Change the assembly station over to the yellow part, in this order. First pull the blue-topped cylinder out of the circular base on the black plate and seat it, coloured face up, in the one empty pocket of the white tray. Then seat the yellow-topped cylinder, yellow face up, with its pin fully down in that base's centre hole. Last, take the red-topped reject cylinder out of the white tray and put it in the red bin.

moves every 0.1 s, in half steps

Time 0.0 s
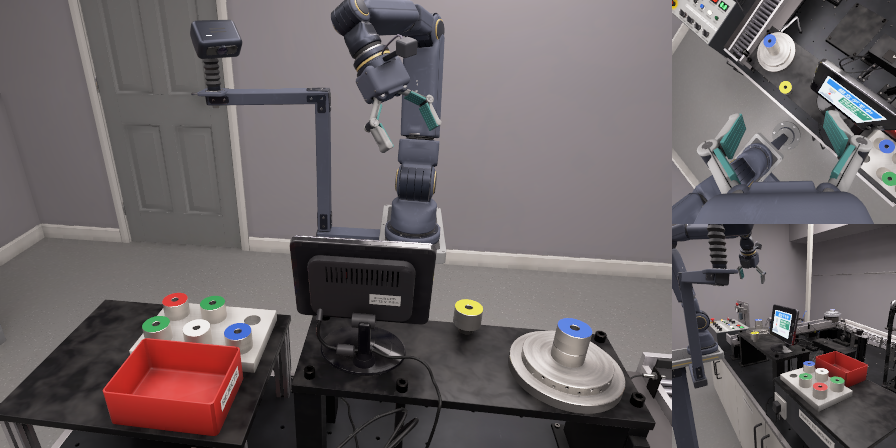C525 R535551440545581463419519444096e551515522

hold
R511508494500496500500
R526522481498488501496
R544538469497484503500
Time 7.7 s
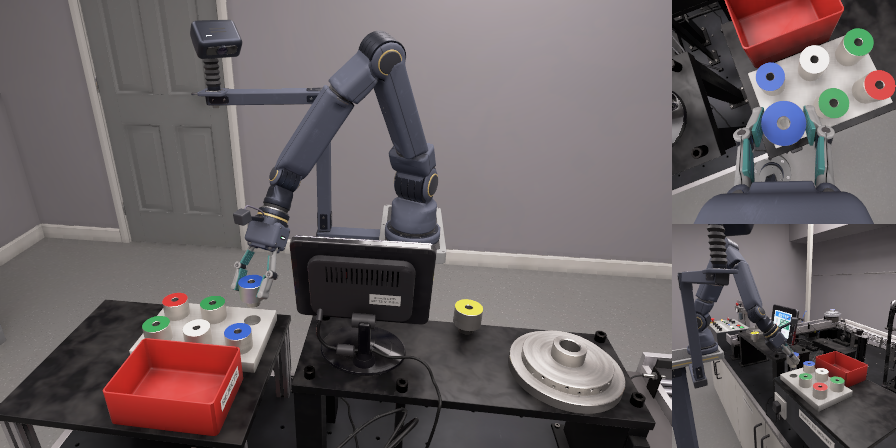C525 R460625441471579446412500548049e523521473

R488518502
R497508500
hold
hold
hold
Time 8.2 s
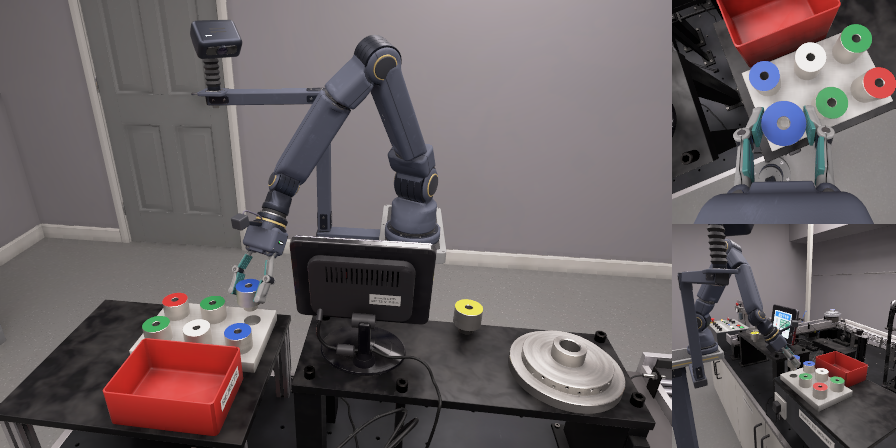C525 R459627441470578446413500549049e521523471

R502524499
R502548499
R502548499
R501536502
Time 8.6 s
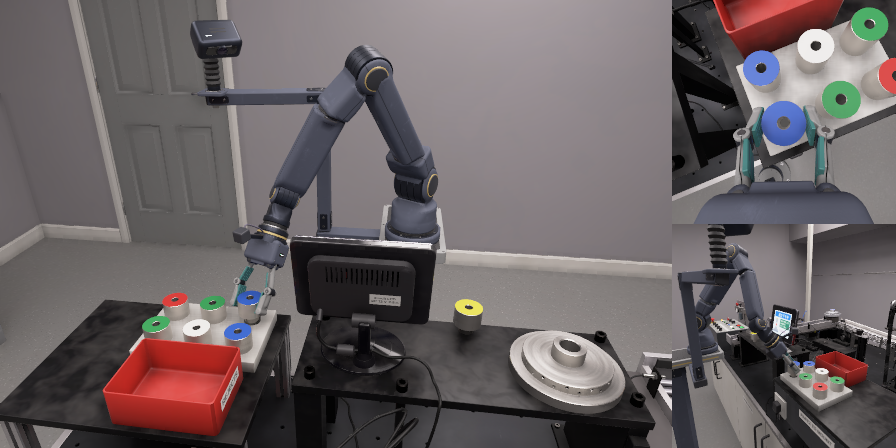C525 R459635441470578446412500548049e517528466

R501526502
R500516500
R500506500
R500502500
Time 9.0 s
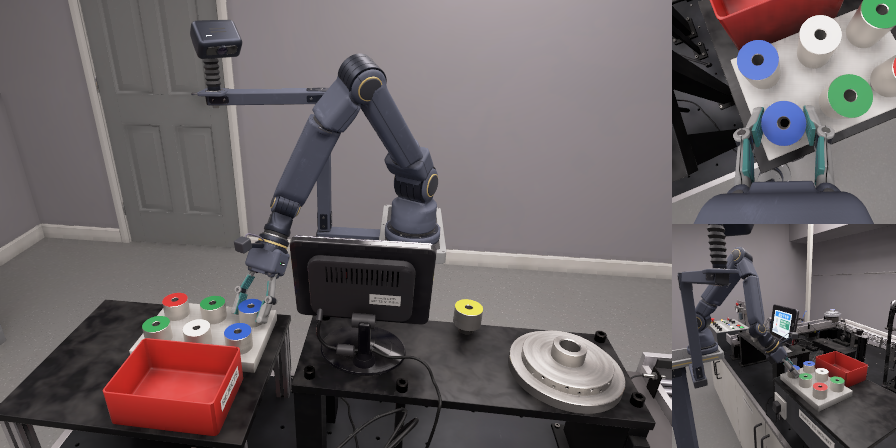C525 R459639441470578446413500549049e514530464

hold
hold
R500502500502500499521
hold
hold
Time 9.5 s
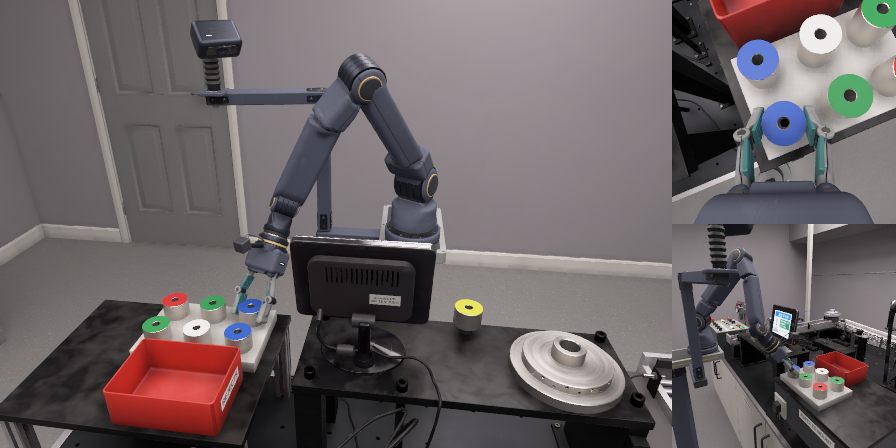C525 R459639441470579446413500548049e514530464

hold
hold
hold
hold
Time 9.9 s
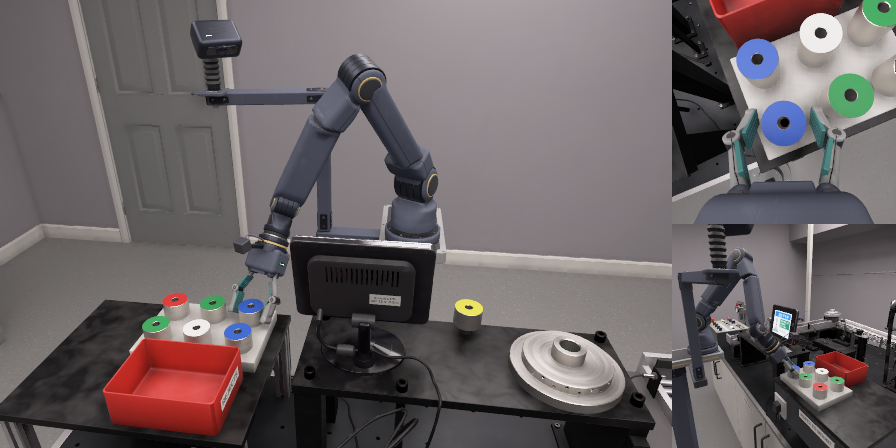C525 R459639441470579446413500549070e514530463

hold
hold
hold
R500474500
R504446499500498500500
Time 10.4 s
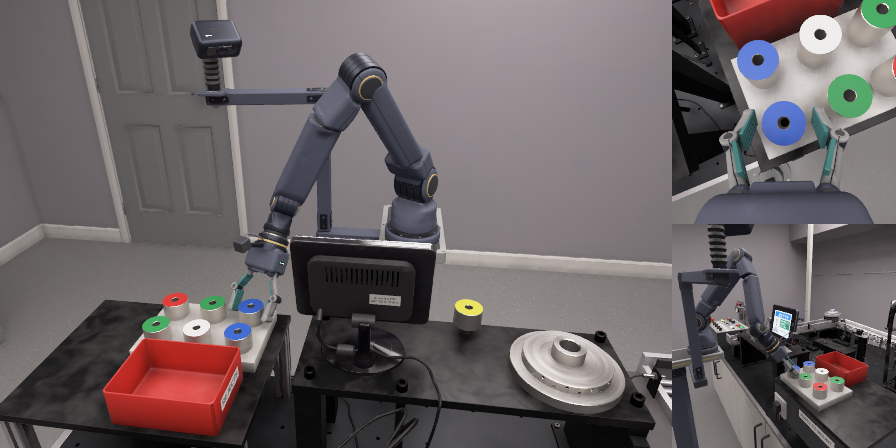C525 R459637441470579446413500548070e515529465

R523432496500494500500
R546432490500488500500
R571444485500480500500
R588458484500472500500
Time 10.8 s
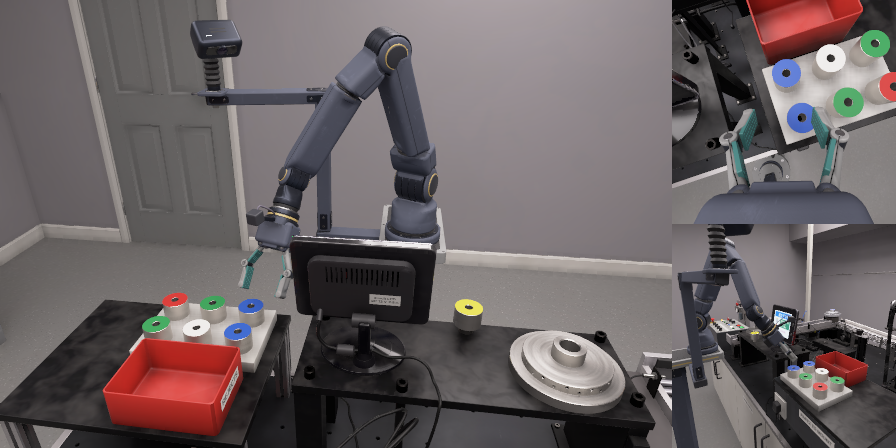C525 R469623439475579444408500540070e528518477

R597466482500468500500
R598468481500466500500
R596470481502464499500
R593472483500464497500
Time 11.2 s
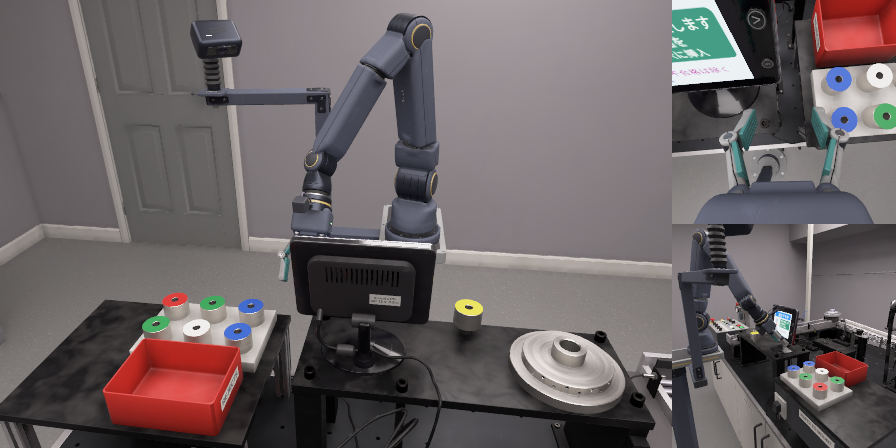C525 R490615435489579440401499517070e539513491

R591472484500464497500
R588474487502462499500
R584476488502462499500
R580476491499464498500
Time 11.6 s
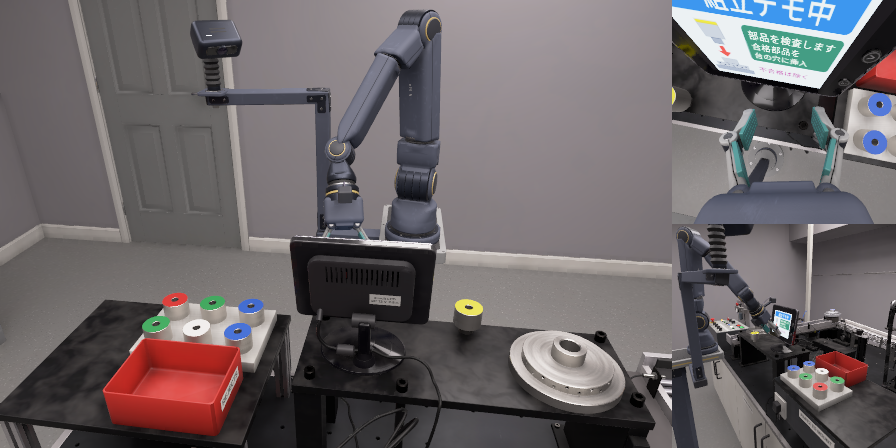C525 R509609432506580440401499489070e545512503

R579478492499464498500
R579482492502462499500
R577484496502462499500
R576486497499464498500
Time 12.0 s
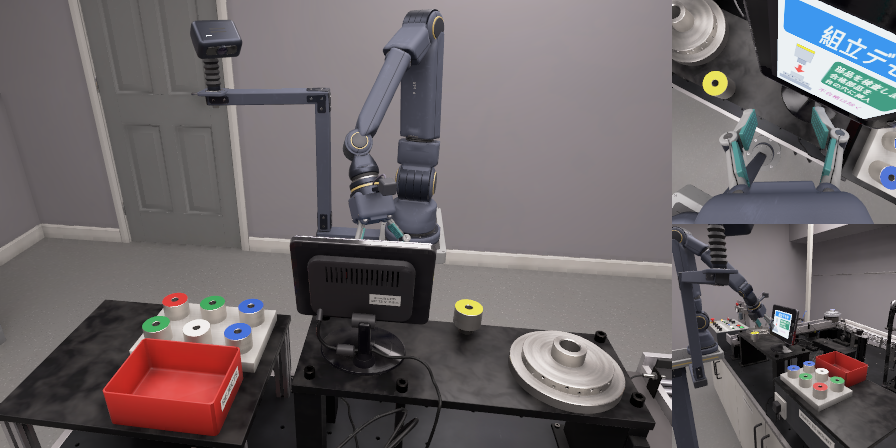C525 R526605430522580444407499462070e547512509

R574490498499464498500
R574496498502464499500
R574500498502464499500
R574506496500464500500
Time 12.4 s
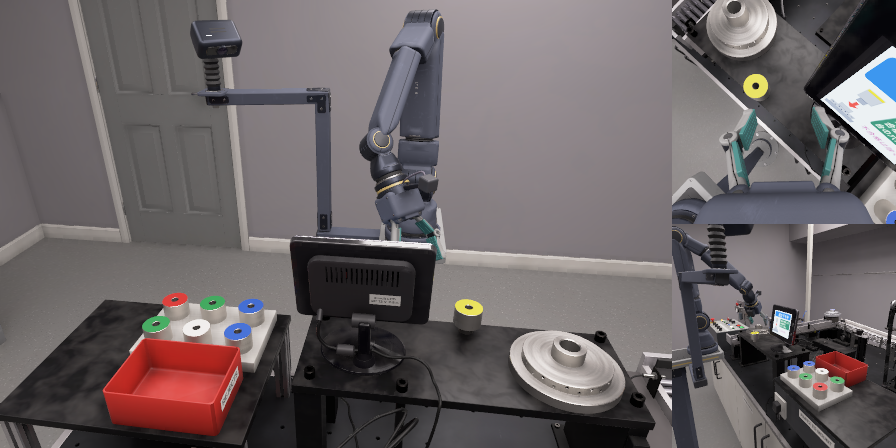C525 R543604430537580453421500438070e548512510

R575514487499464498500
R574522480499466498500
R562534480500472500500
R544542481500480500500
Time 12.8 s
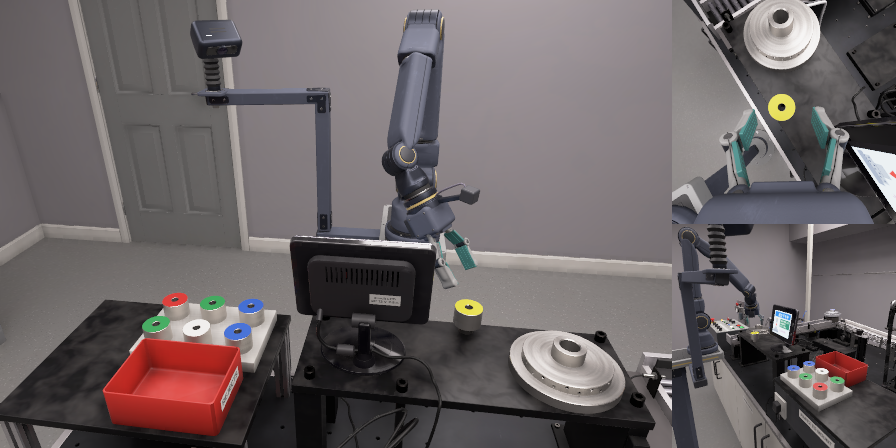C525 R558609426547580463439500421070e546512499

R524532488499488498500
R506518495
hold
R497502500
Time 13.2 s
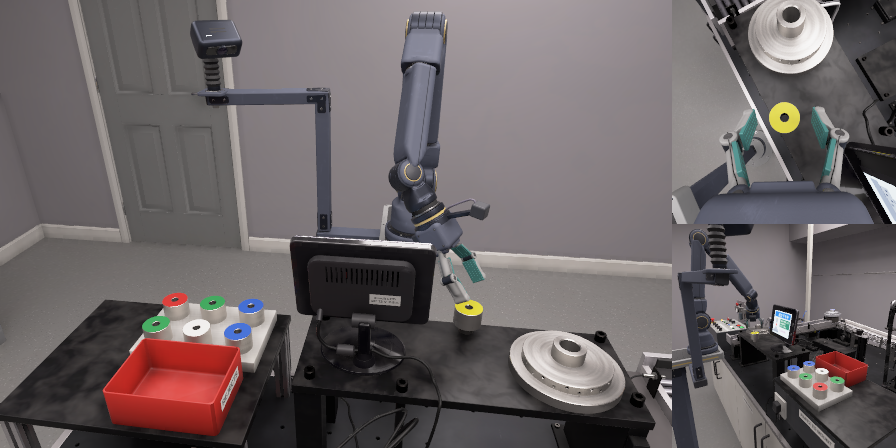C525 R562614425550580466443500418070e546513492

hold
R500502500
hold
hold
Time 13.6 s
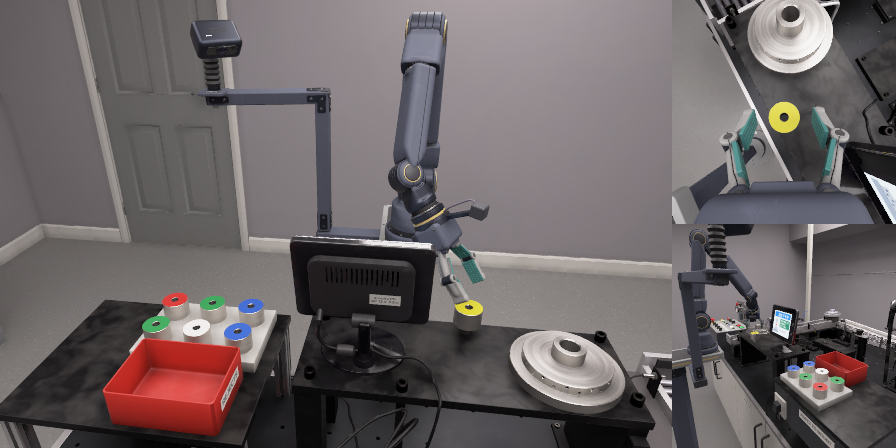C525 R561614425550580465443500418070e546513492

R503518497
R509536495
R509548495
R506550498500500500466
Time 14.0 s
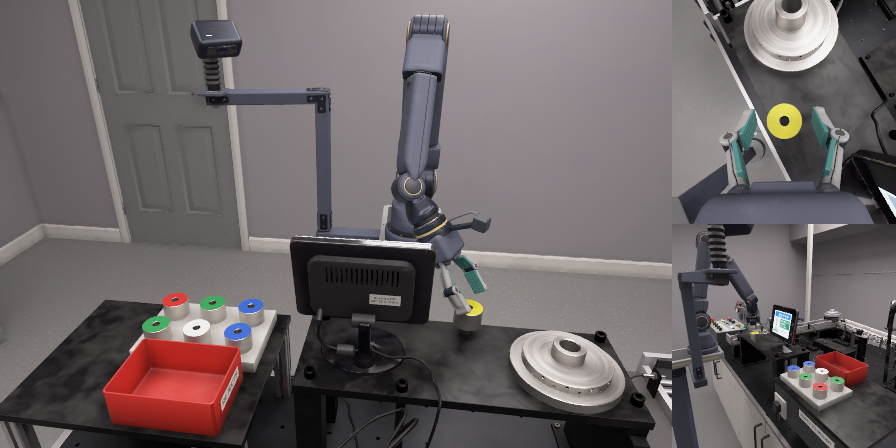C525 R563621424550580466443500418070e546514484

R503542497
R500528500
R498514501
hold
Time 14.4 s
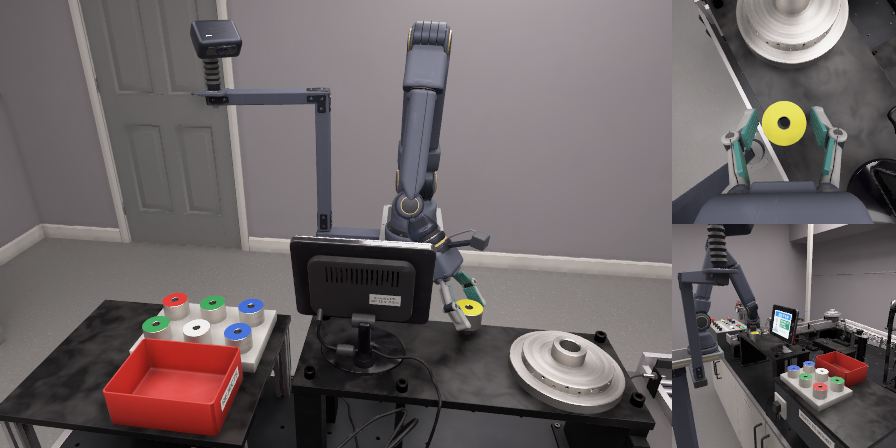C525 R563627423550580466443500418065e545516476

hold
hold
hold
hold
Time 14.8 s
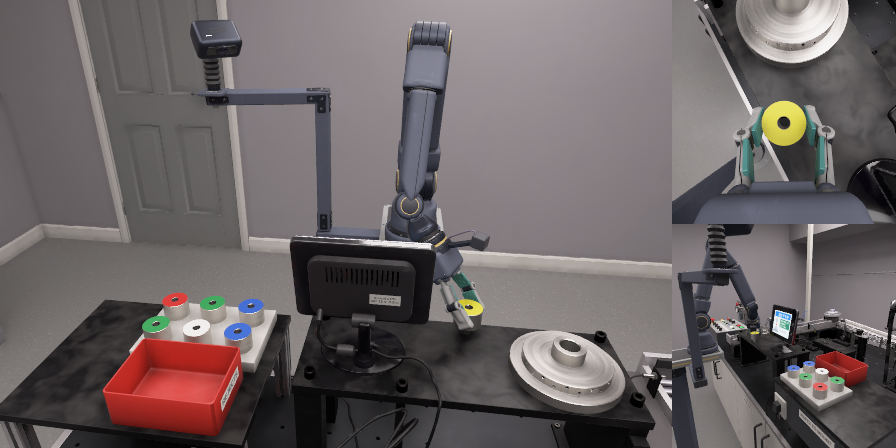C525 R563627423550580466443500418050e545516476

hold
R500498500
R500486500
R500470500
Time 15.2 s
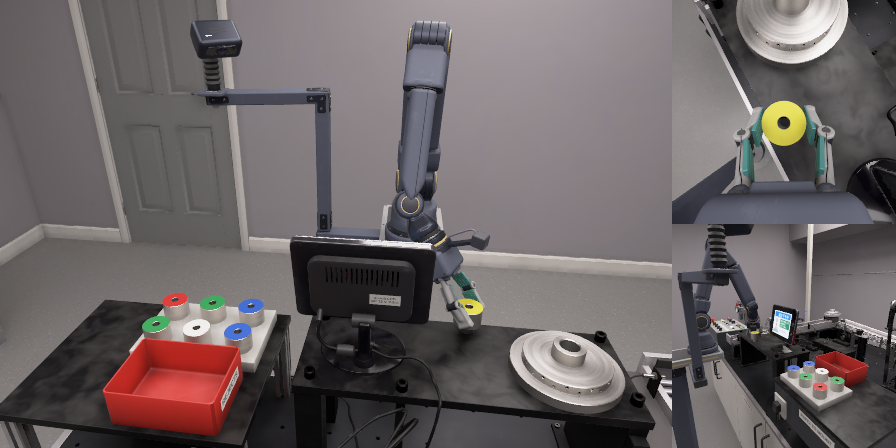C525 R563626424550580466443500418049e545516478

R500454500
R500446500
R502464499
R502488499
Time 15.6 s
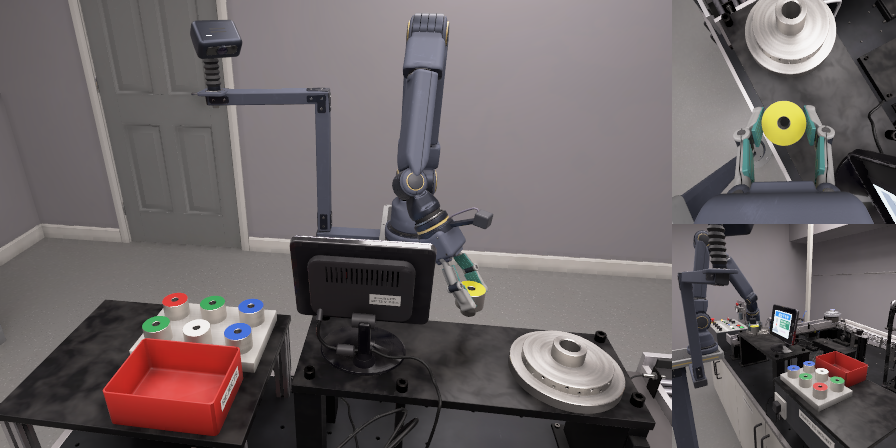C525 R563617424549580466443500418049e546513488

hold
hold
R514490489500498500500
R532480473
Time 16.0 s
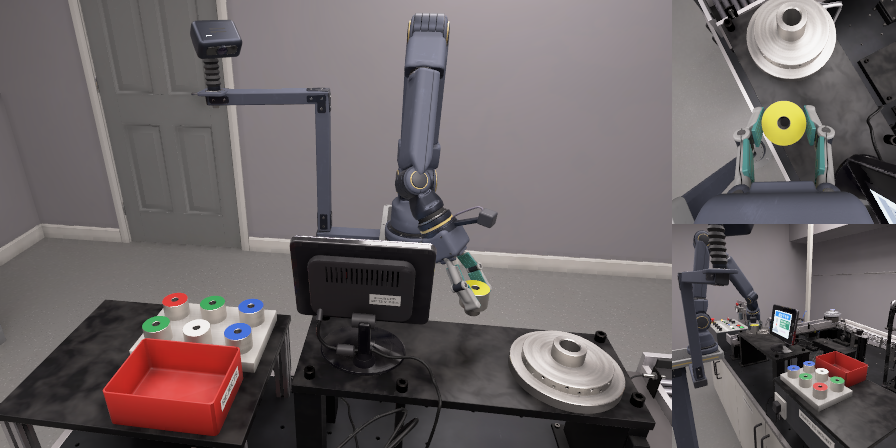C525 R566616422550580466444500417049e546513488

R551480458500498500500
R565484446500498500500
R571484441
R574480442499502498500
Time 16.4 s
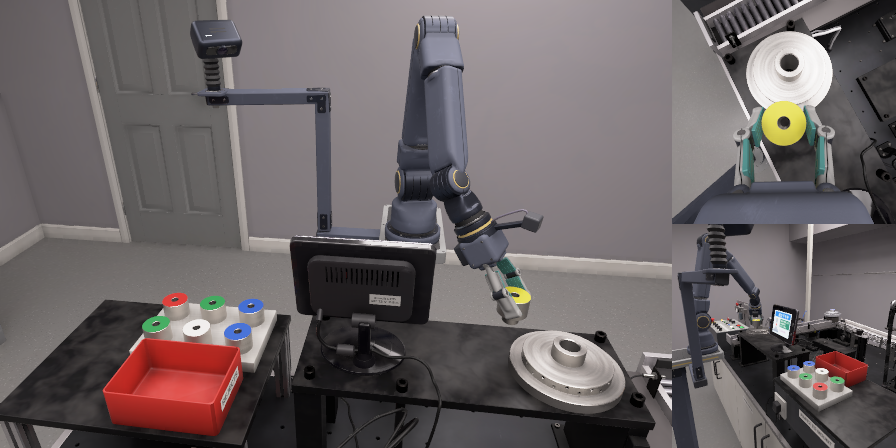C525 R580612410550580467445500417049e549514483

R572478440499506498500
R569478443
R562484449499504498500
R549492459
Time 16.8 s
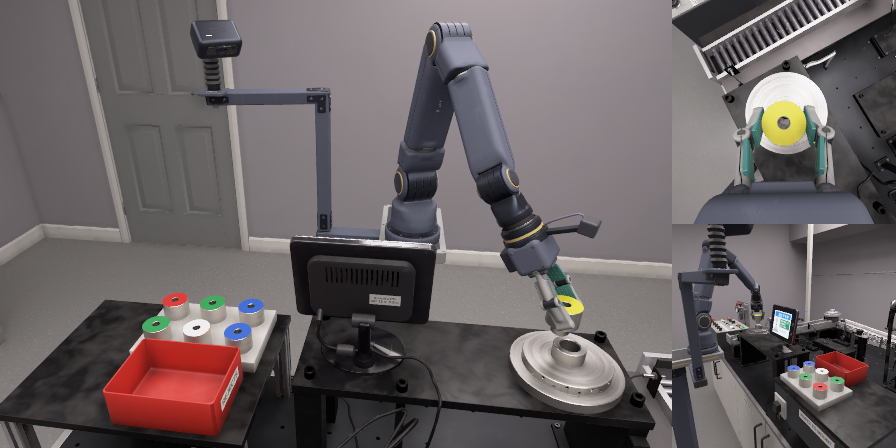C525 R594609398549580465442500419049e554516476

R529502476
R510506490
R500504497
hold
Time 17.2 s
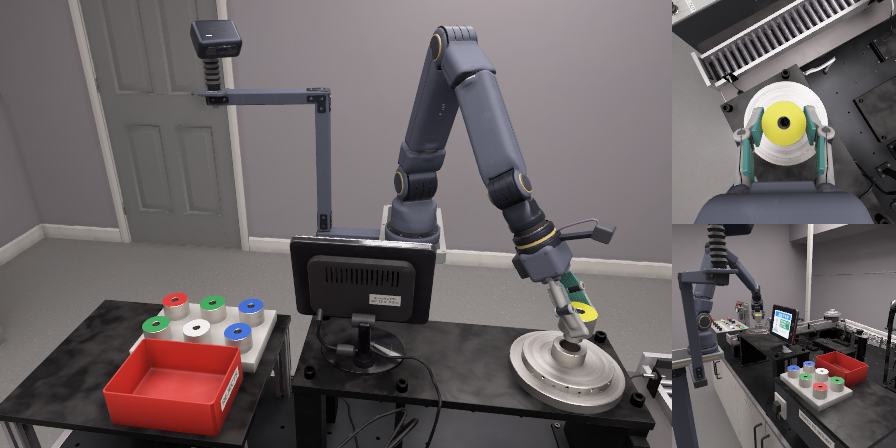C525 R597609396549580465442500419049e555518473

hold
hold
R498514501
R498530501
R498530501
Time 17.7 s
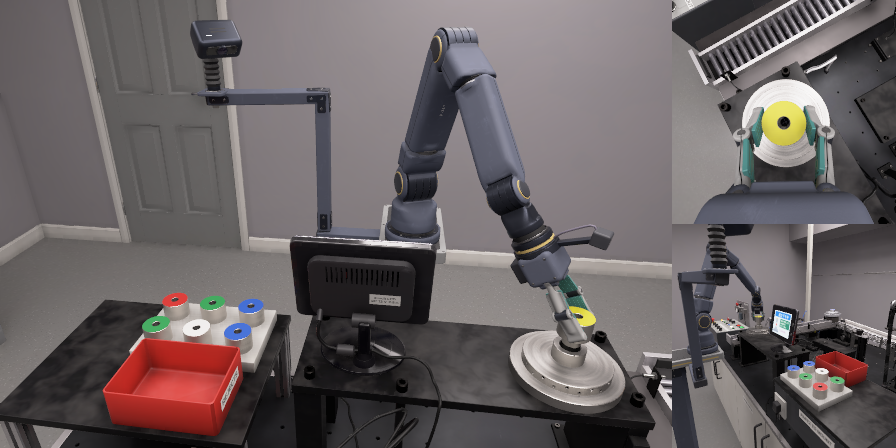C525 R597613396549580465442500419049e555519470

R500522500
R500518500
R500512500
R500506500
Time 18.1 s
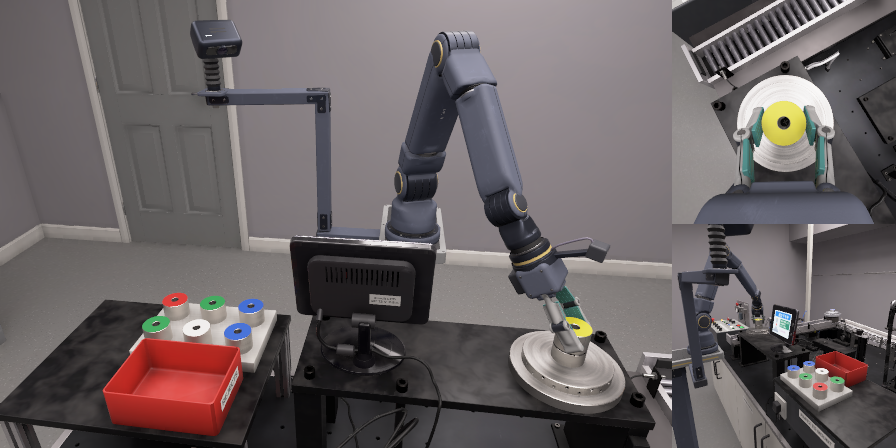C525 R597617396549580465442500419049e555520468

hold
hold
R501500502500500500520
hold
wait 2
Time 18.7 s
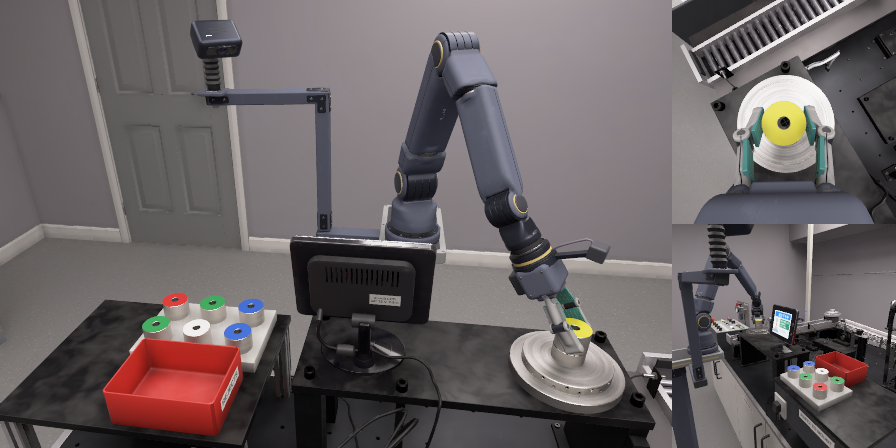C525 R597617396549580465442500419052e555520468

hold
hold
hold
hold
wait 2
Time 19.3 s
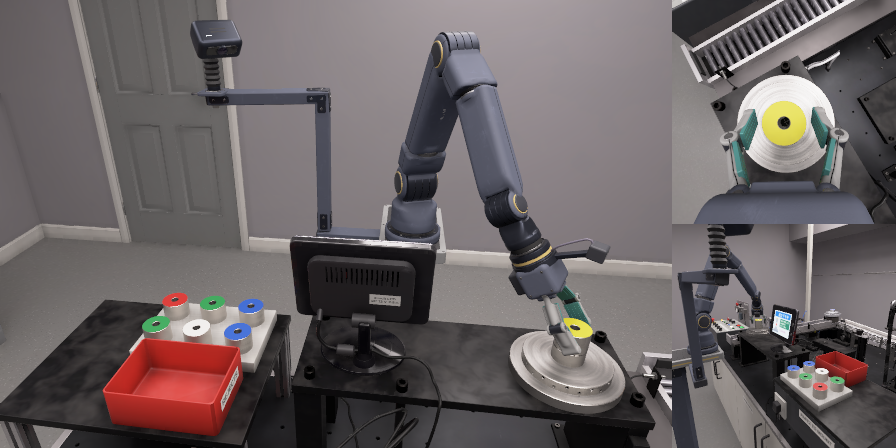C525 R597617396549580465442500419070e555520468

R500472500
R495444504
R476434518500504500500
R457438536500506500500
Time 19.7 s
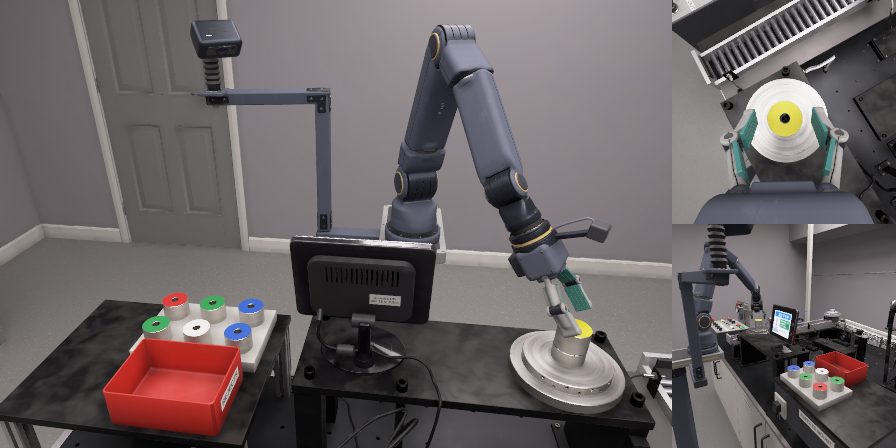C525 R594608398549580464441500419070e554517476

R438454551500510500500
R423470561500514500500
R417478563500516500500
R413480561500518500500
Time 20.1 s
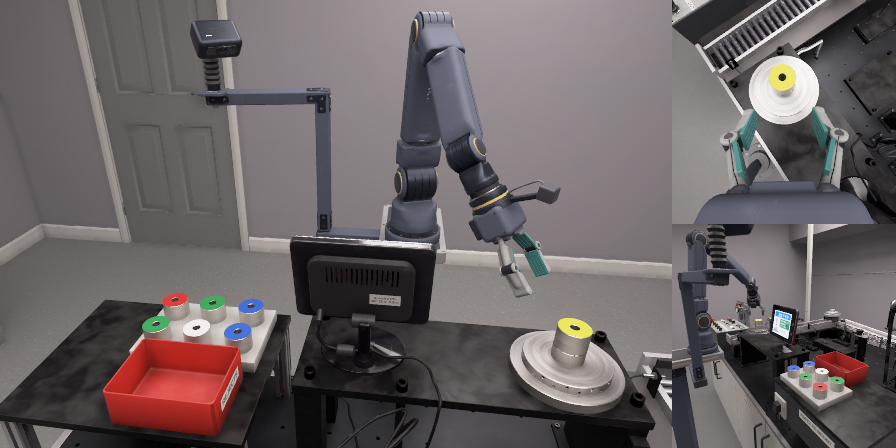C525 R579599410545579459433500426070e549512495

R411482558500522500500
R408486555500526500500
R406488549500530500500e488508580
R401490543500532500500
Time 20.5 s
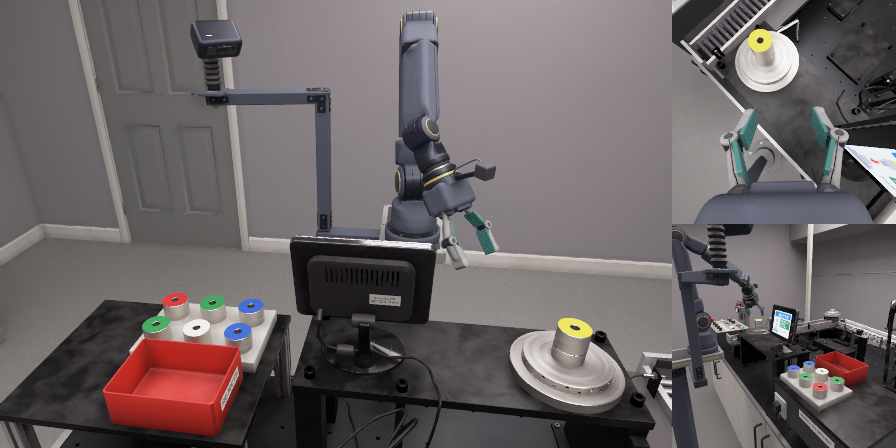C525 R559595422537578450420500440070e545513515

R400494536501536502500
R403496531501538502500
R405500524500538500500
R404504519500538500500
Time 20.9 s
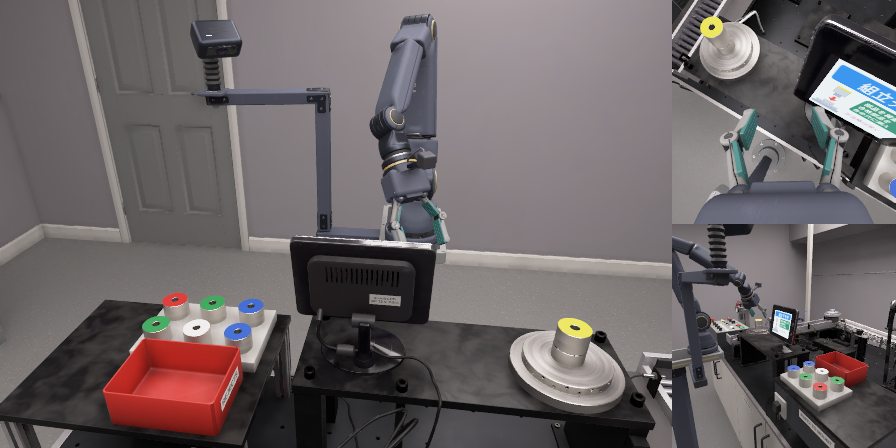C525 R538594430523578442407500464070e548515525

R405508517501538502500
R401512515501538502500
R396516513498538501500
R395518511498538501500
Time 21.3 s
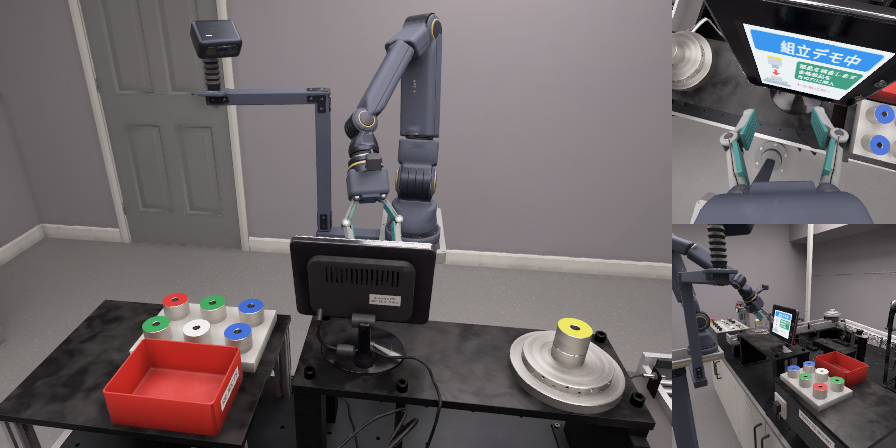C525 R516596433506577437400501491070e549515522

R394520513500538503500
R391522515500536503500
R391524515498534501500
R391528515498532501500
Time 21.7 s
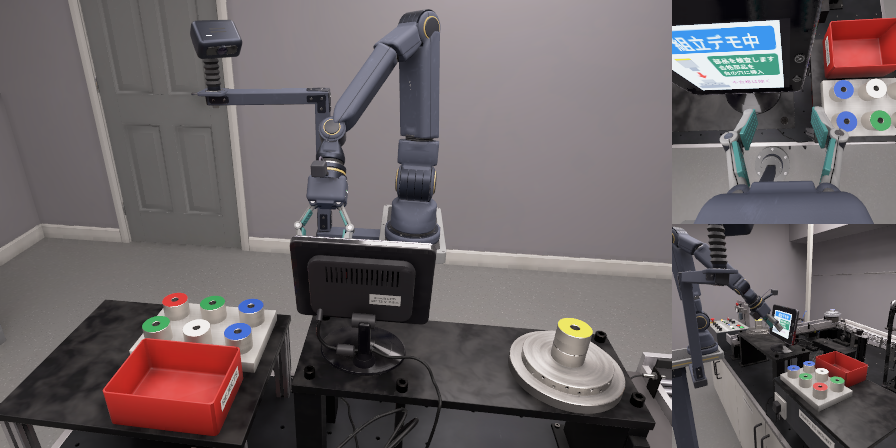C525 R493601436490577437401501517070e545513510

R391528515500530503500
R392528517500528503500
R390528518500526503500
R390528518500524503500
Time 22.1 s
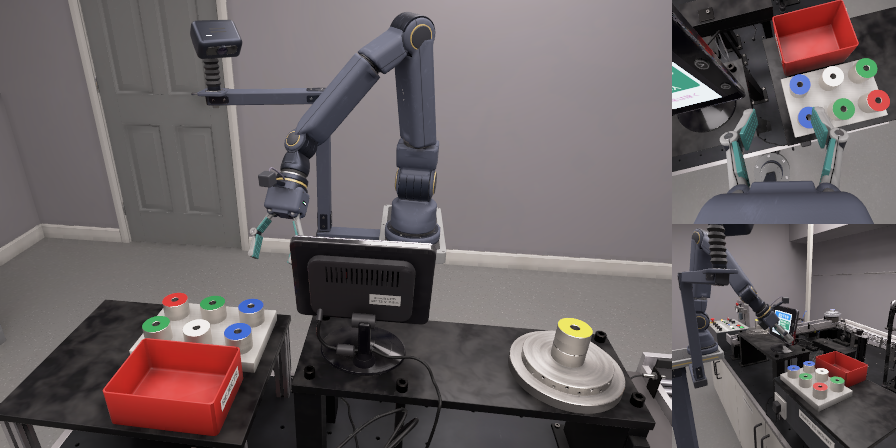C525 R470607440477576440407501537070e538514487

R392528517500522503500e441538401
R393528515500520503500
R393528515500518503500
R393530518500518503500
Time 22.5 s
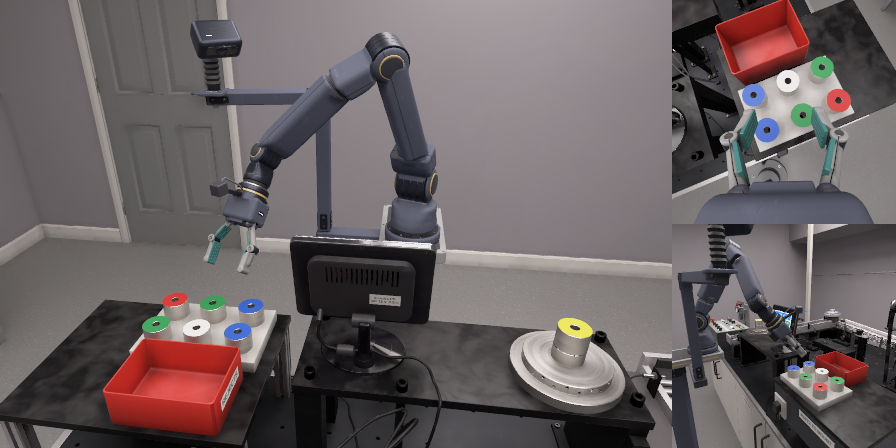C525 R447613444468576443413501550070e523523469

R395534517500516503500
R399538516500514503500
R415542516500512503500
R432544512500510503500
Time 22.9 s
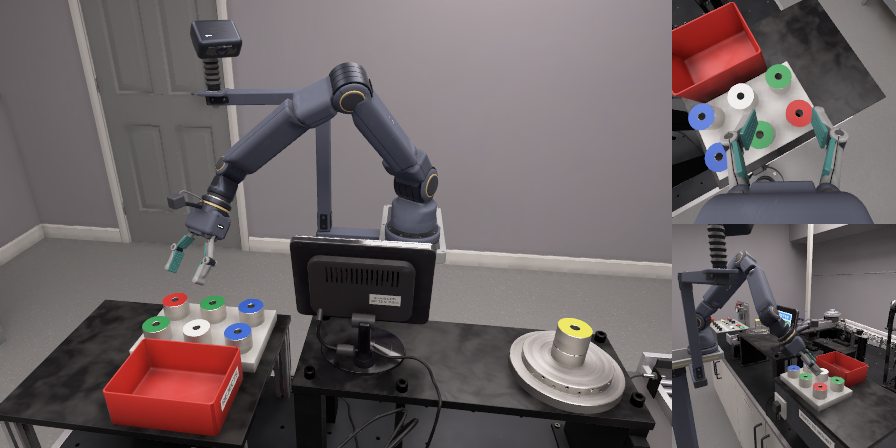C525 R426621447462576446419500558070e507535463

R461532506
R486518501
R496508501
hold
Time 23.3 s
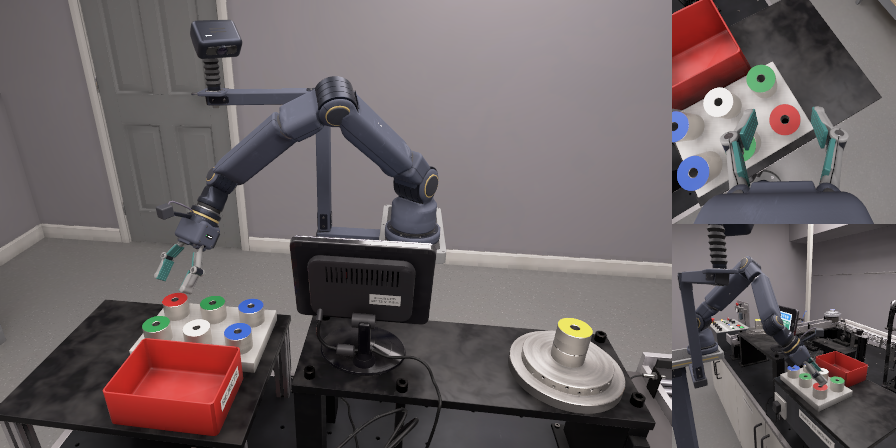C525 R421625448460575447420500560070e502540462

hold
hold
R497518497e491516489
R494536492
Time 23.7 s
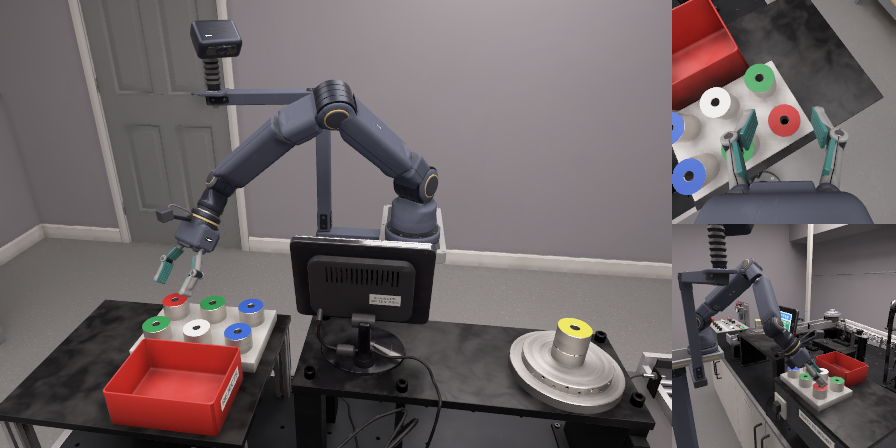C525 R420628447460575447420500560070e502541461

R494546492
R495548497500500500467
R496540498
R499528498
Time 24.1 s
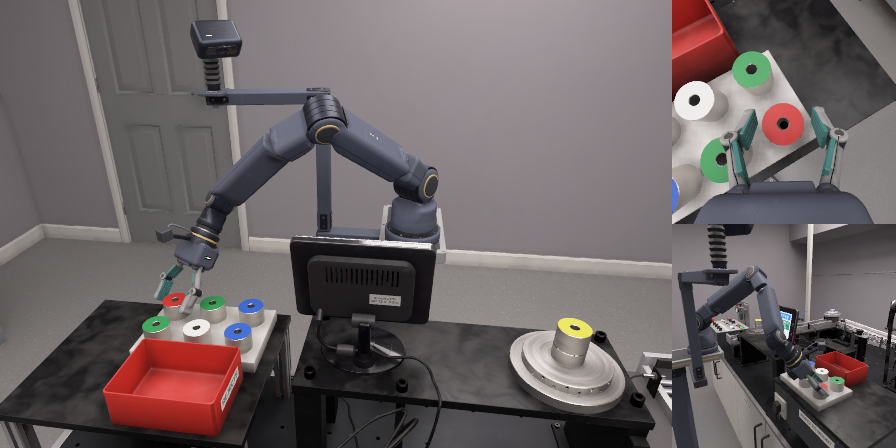C525 R419637446460575447420500560070e497547459

R500514500
R501504502
hold
hold
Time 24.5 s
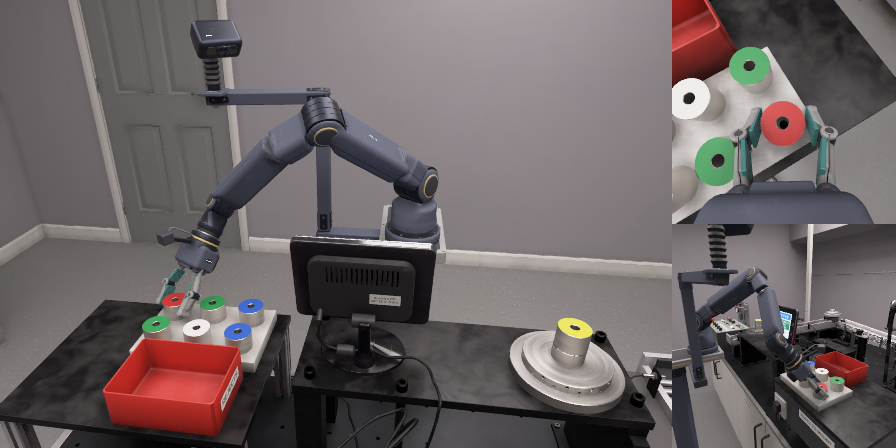C525 R419638447460575447420500560050e496548459

hold
hold
hold
R500498500
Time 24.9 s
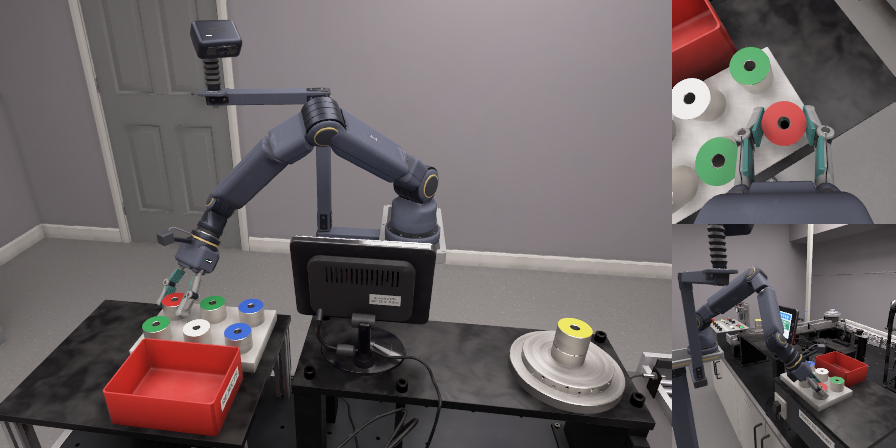C525 R419638447460575447420500560049e496548459

R500486500
R500470500
R500452500
R500446500
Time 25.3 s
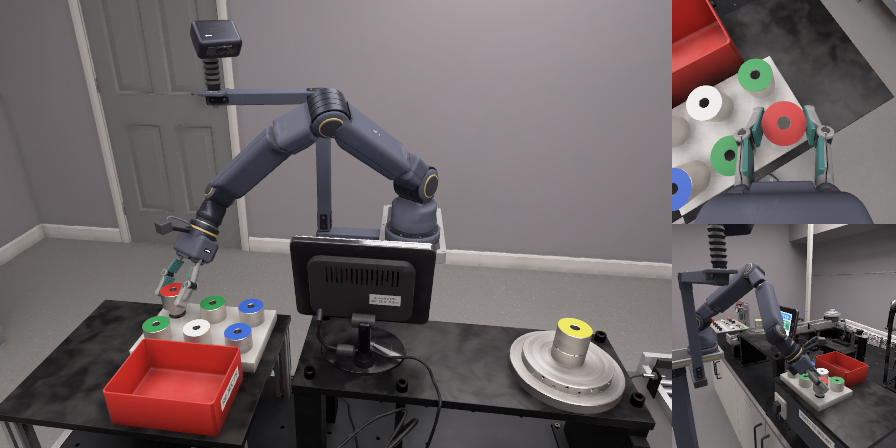C525 R419631447460575448420500560049e499544460

R500464500
hold
R499498498
hold
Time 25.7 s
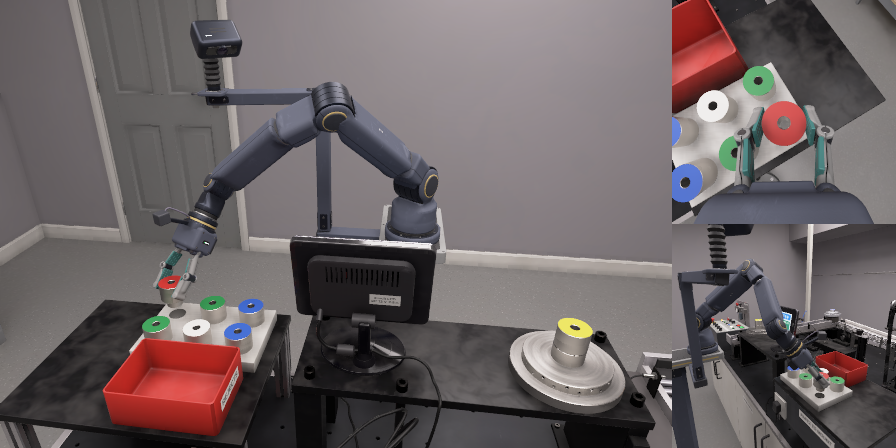C525 R419628446460575447420500560049e501542461

R500496497
R503482482500496500500
R507468461500492500500e520492489
R512462436500488500500e524494482
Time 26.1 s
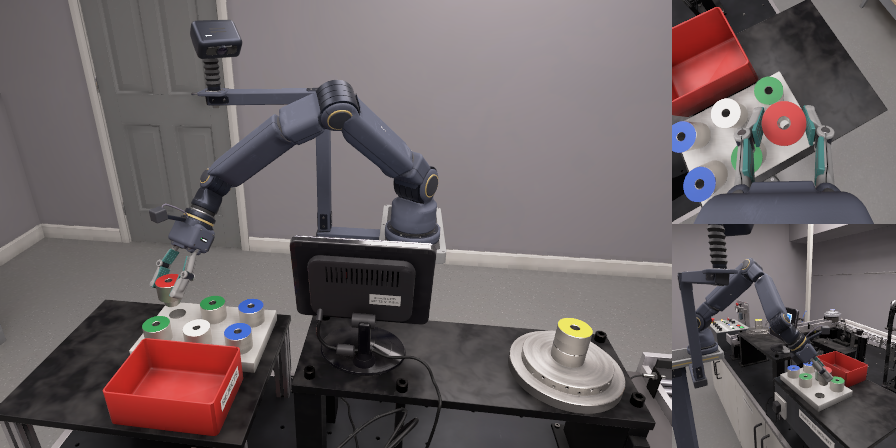C525 R420623440462575446418500557049e503541460

R517462414500484500500e525496480
R518464405500482500500
R516470404500480500500
R516478401500482500500
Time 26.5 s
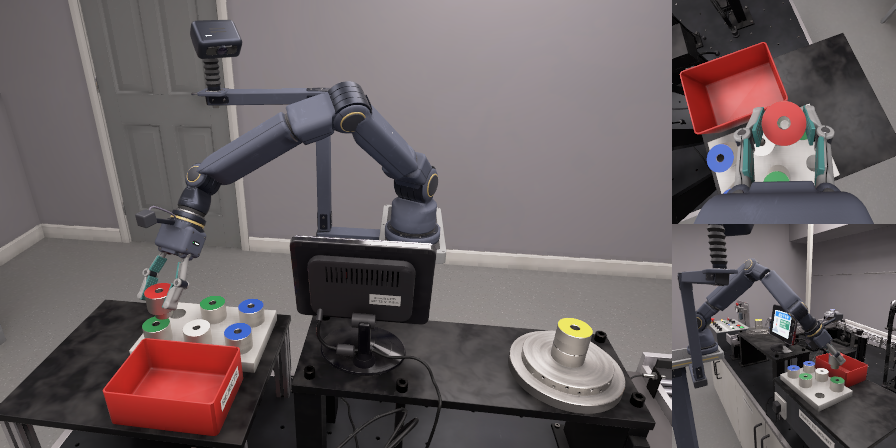C525 R424616419471576442411500545049e508541455

R516488401498484501500
R518512405497484500500
R515538415497486500500
R514564432498488501500e488552466
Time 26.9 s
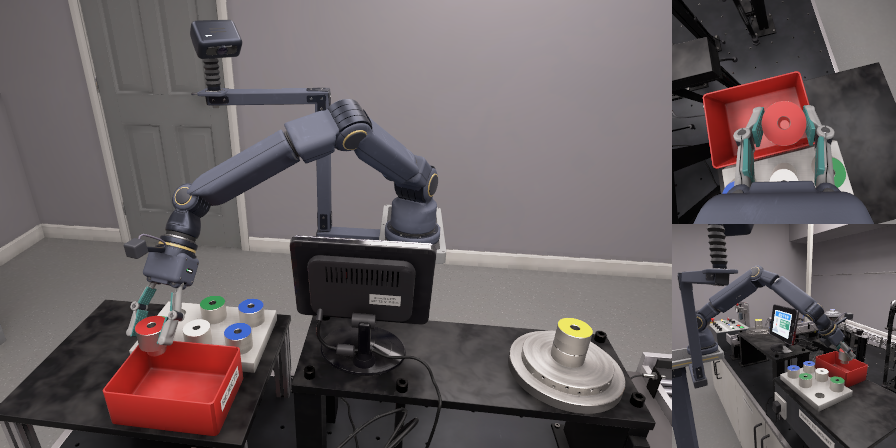C525 R427621399478575438406500534049e507547449

R510578450500492500500
R505578472500496500500
R501566492
R498546501
